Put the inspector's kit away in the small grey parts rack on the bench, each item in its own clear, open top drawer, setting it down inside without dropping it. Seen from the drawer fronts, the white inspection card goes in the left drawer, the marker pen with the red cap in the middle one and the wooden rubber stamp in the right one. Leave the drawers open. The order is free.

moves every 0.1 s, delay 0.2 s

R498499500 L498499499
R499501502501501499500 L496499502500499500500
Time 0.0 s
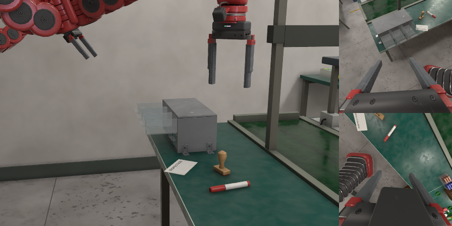C514 R538538463500600500583500445080e493472482 L417538645562577489481501402080e350508617

R500506505501502498500 L493499504500498500500
R501517510503504496500 L485499510500496500500
R502529517504507494491 L476498515500494500500
R503542523506510492500 L466498523500491500500
R504551528508512490500 L457497530500489500500
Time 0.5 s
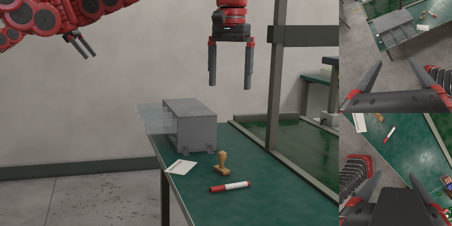C514 R539540465501600501583499444080e492474483 L416538646562577490483501401080e349508617

R505546523508513489500 L458498530500489500500
R504534517506510491500e482571500 L467498523500491500500e480500507
R503523513504506493500e484578489 L477499515500493500500e483499502
R501518511502503495500e486581480 L484499510500494500500e488498501
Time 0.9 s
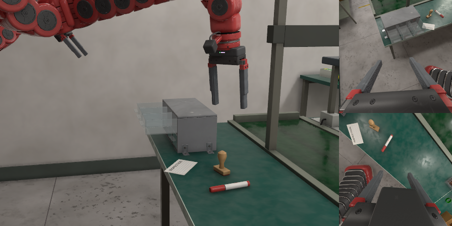C514 R540554472511599508575497434071e488482487 L404538654563577497494501400080e342508619

R499520517e485574476 L486499508500495500500
R496523522501497498500e485561476 L486498508500495500500
R493524521502497499500e487545479 L486498508500495500500
R494521516503500499500e489532483 L486498509500495500500
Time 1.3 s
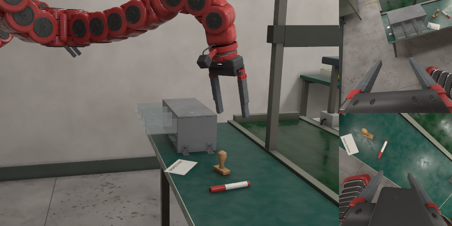C514 R543559473519598510568494426071e484499483 L398538659563577501501500400080e337508619

R497518511503502498490e491525485 L486499509500496500500
R501525514504505495500e486532482 L481499512500496500500
R502538519506508493500e480544475 L475499516e474493508
R502551526508510491500e476557472 L471499518501497500500e469489510
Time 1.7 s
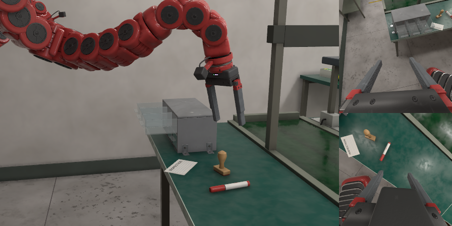C514 R542566479521597512568494427071e480512478 L394537662563578504506500400080e335508619

R502559532510512489500e474565475 L473498516e468486509
R502563536512513488491e472568484 L479498511e476488507
R503563537513514487500e471566494 L488498506500500499500e485493504
R504562536512514486492e470561503 L494498503e492497503
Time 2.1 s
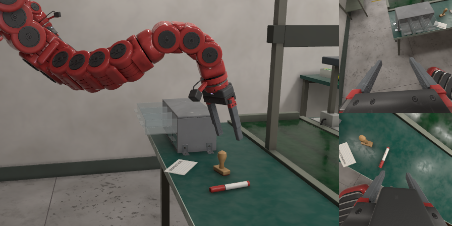C514 R543580485530594514560493421061e475527470 L387538667563578506509501400080e327506622

R505561535512514486500
R506557531510513487500 L498499499500500500500
R506550526509512488500 L499499499
R504539519507510490500
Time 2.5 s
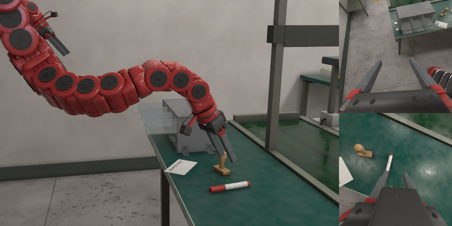C514 R545600497544587520547496412044e466546470 L384537669563577506509501400080e323504623

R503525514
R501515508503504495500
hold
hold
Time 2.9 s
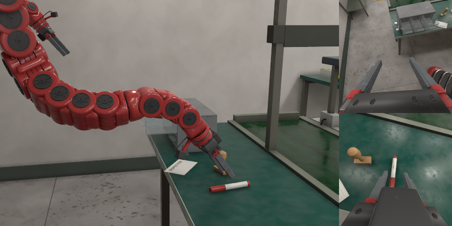C514 R547613504555581521536500407044e461557474 L384537669563577506509501400080e323504623

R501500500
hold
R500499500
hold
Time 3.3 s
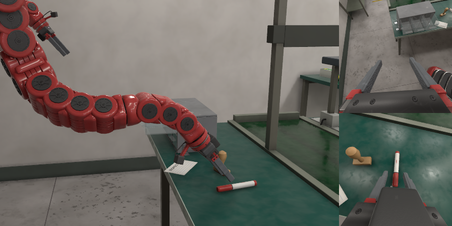C514 R547616505557579521535500406044e459559475 L383537669563577506509501400080e323504623

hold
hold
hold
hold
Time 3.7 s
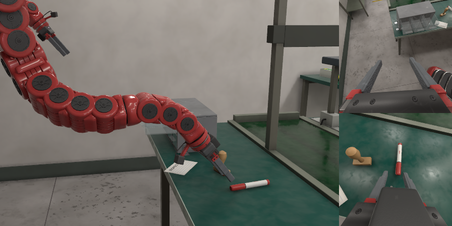C514 R547616505558579521535500406044e460559475 L383537669563577506509501400080e323504623

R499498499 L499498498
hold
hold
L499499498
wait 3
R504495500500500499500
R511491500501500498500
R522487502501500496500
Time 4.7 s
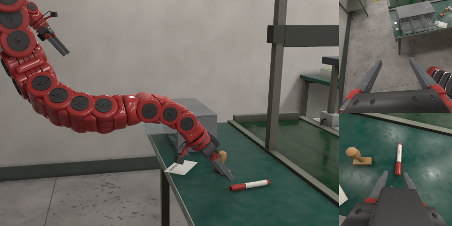C514 R547615505558579521535500406044e459559475 L383537668563577506509501400080e323504622

R532487503502500494500
R537494505502500493500
R539502507503500492500
R531507505502500493500
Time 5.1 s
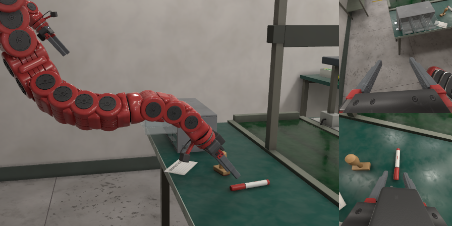C514 R552613506560577522535500406044e463558477 L383537668563577506509501400080e323504622

R521509504
R512505502
R505504501500501498500
hold
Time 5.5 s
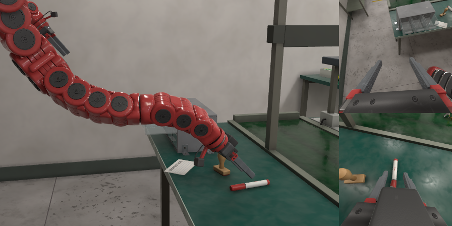C514 R563614508565572525535501406044e469558484 L384537668563577506509501400080e323504622

hold
R500499500
hold
hold
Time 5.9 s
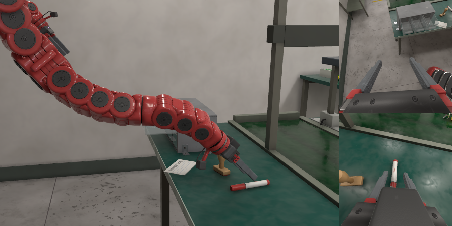C514 R564615508566571524535500406044e470558486 L383537668563577506509501400080e323504622

R500504500
R501509501
R502516502
R501520503500500500494
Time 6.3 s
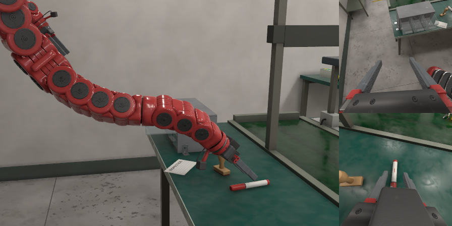C514 R565616508566571524535500406044e470558486 L383537668563577506509501400080e323504622

R501520502
R502516502
R501510500
R500505500
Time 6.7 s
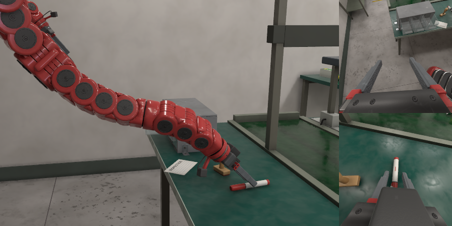C514 R566622509566571525535500406038e472560489 L383537668563577506509501400080e323504622

hold
R499500500500500500470
hold
hold
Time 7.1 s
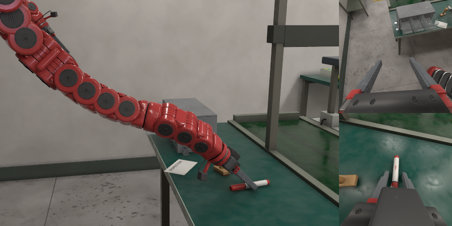C514 R566624510566571524535500406031e473560490 L383537668563577506509501400080e323504622

hold
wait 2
R498495502
R496489505
R491478511499500501500
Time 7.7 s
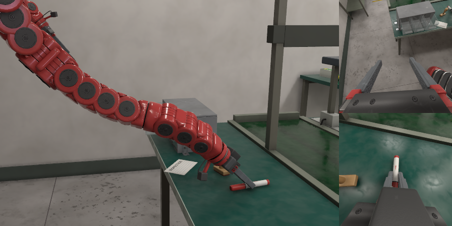C514 R566624510566571524535500406016e473560490 L383537668563577506509501400080e323504622

R487467518499499501500
R481457524499498502500
R477450530
R474445535500497502500
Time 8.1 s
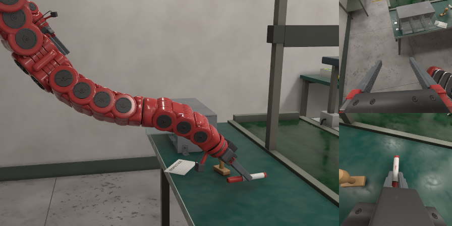C514 R563618513566571524535499406016e470559490 L383537668563577506509501400080e323504622

R472445537499497503500
R471445541499497504500
R470448544499497504500
R470452548500497504500
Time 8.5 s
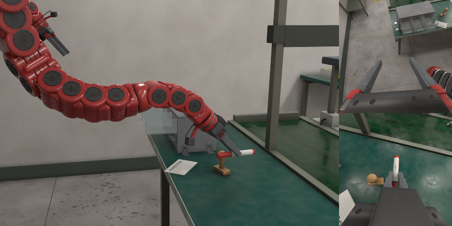C514 R555601524564573524537499407016e466554487 L383537668563577506509501400080e323504622

R470456551499497504500
R470461555499497504500
R469467559
R470476561499498503500
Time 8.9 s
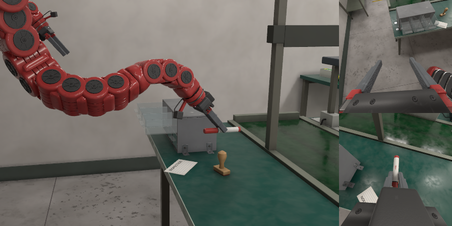C514 R546587539561575525540499408016e465547490 L383537668563577506509501400080e323504622

R469484563499498503500
R469490564499498503500e495490553
R467494565499498503500e491493555
R465495564499498502500e487495555
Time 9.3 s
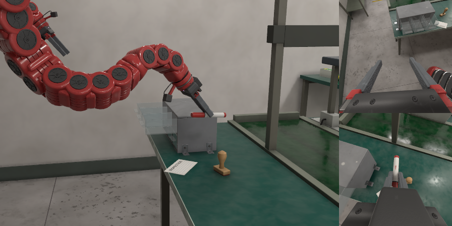C514 R536580558557578526542499409016e466543503 L383537668563577506509501400080e323504622

R461497563499498502500e482499554
R458499560499498502500e480498552
R455500559499498502500
R452500556499498503500
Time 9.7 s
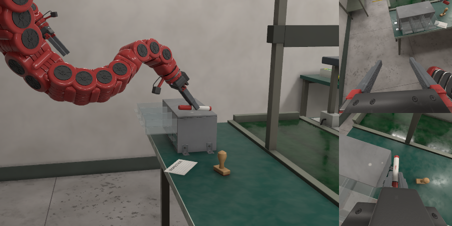C514 R525579578555579526544499410016e462541519 L383537668563577506509501400080e323504622

R450499554499498503500
R449498553499498503500
R449497553499497503500
R448497552499497502500
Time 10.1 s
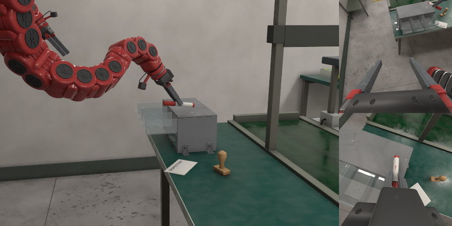C514 R510579596552581526546499411016e455540534 L383537668563577506509501400080e323504622

R449497549499497502500
R454498543499498502500
R462499535
R473500525499499501500
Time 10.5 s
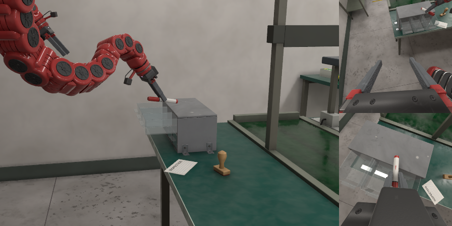C514 R494578613549583527549500413016e444539549 L383537668563577506509501400080e323504622

R483500515
R491500507
R497500503
hold
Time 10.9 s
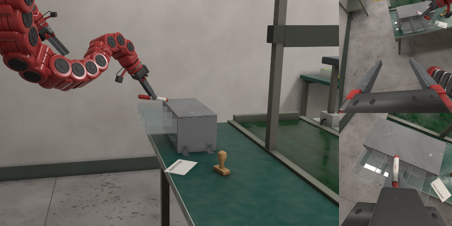C514 R485579621548584526549499413016e436537558 L383537669563577506509501400080e323504622

hold
hold
R500498499
hold
hold
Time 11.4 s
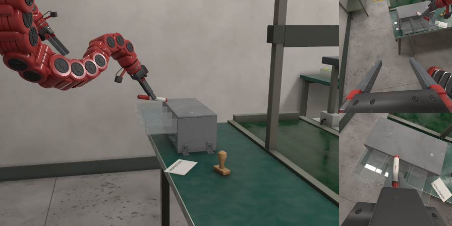C514 R485579622548584526550499413016e435537559 L383537668563577506509501400080e323504622

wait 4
R501499498
hold
hold
R500507499500500502500
R500515500499500503500
R501527501497499505500
R503532503497499506500
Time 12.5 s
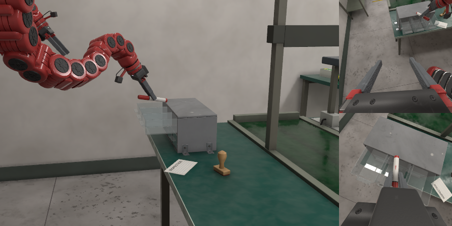C514 R485580621547584526549499413016e435537559 L383537668563577506509501400080e323504622

R508531506497499505500
R513526507
R515521507500500499500
R514517506503500496500
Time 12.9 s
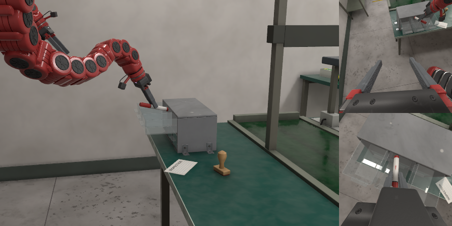C514 R487590623542588523550499413016e436537562 L383537668563577506509501400080e323504622

R510519503505500491500
R506523500507500487500
R502524498508500485500
R501520499509499484500
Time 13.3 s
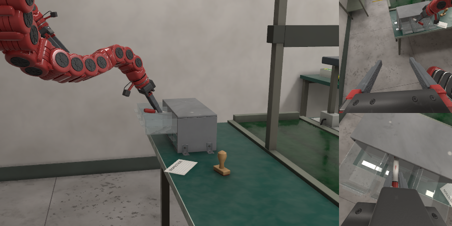C514 R491596626546585525550499413016e435538565 L383537668563577506509501400080e323504622

R500516498508499486500
R499510500507499489500
hold
hold
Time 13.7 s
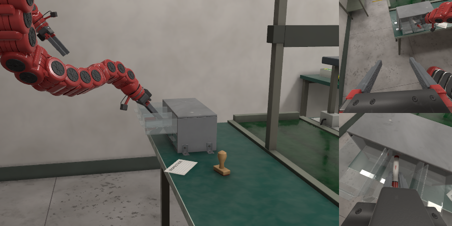C514 R491603626558575532550499413016e430550558 L383537668563577506509501400080e323504622

hold
hold
hold
R500500498500500500514
R500500498500500500513
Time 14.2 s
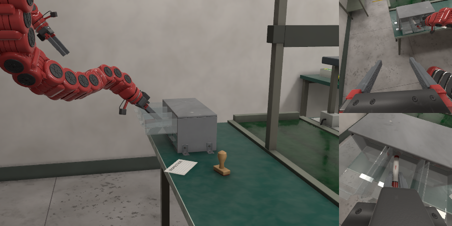C514 R491604626561571535550499413016e429553556 L383537668563577506509501400080e323504622

hold
hold
hold
hold
hold
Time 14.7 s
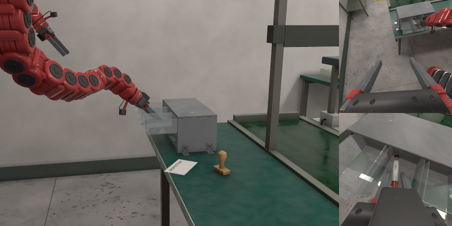C514 R491604626561571534550499413029e429554556 L383537668563577506509501400080e323504622

hold
R499493498
R496485496
R493473493
R490462490
R490451485500500501500
R495445479499501501500
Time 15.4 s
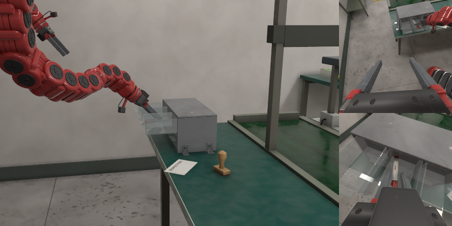C514 R490601625562571534550499413029e429553554 L383537668563577506509501400080e323504622

R511454469496503504500e523475488
R528466461493505506506e530472491
R542479455492507507500e535472492
R548488452491507508500
